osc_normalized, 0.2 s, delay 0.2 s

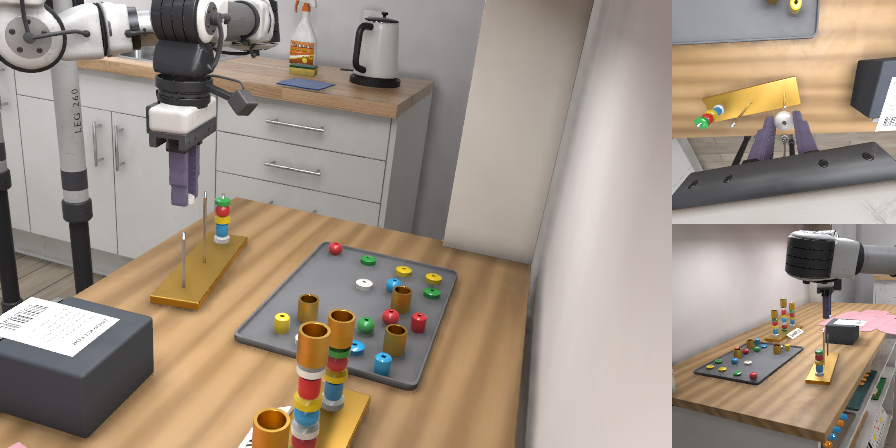R 598 -27 157, 0 1 -100, 39 -92 -1, 25. Base. Camera 1141 -587 436, -45 81 -37, 85 52 9

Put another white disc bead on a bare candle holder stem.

[-0.004, 0.002, -0.114, 0.000, 0.000, 0.000, 0.62, 0.000, 0.000, 0.000]
